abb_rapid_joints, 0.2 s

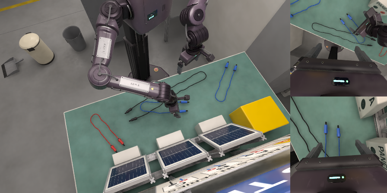R joints 76 51 -97 94 -53 -5 74, 525 -182 110, 19 29 -94, 83 -56 0, 110. L joints 137 -4 -123 94 -50 44 -170, 440 -61 350, 0 0 -100, 0 -100 0, 110. Torso joints 879. Base. Camera 689 -499 1092, -32 20 -92, 64 76 -6
T_ROB_R: MoveAbsJ [75.7,51.0,-97.3,94.4,-52.6,-5.1,73.6], vmax, fine, tool0;
T_ROB_R: g_MoveTo 110.0;
T_ROB_L: MoveAbsJ [137.1,-3.5,-122.7,94.4,-50.0,44.2,-169.9], vmax, fine, tool0;
T_ROB_L: g_MoveTo 110.0;
Set_torso [879.2];
Set_base [0.0,0.0,0.0];

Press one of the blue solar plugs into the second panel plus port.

T_ROB_R: MoveAbsJ [75.0,50.2,-97.4,93.4,-52.0,-5.2,73.2], vmax, fine, tool0;
T_ROB_R: g_MoveTo 70.0;
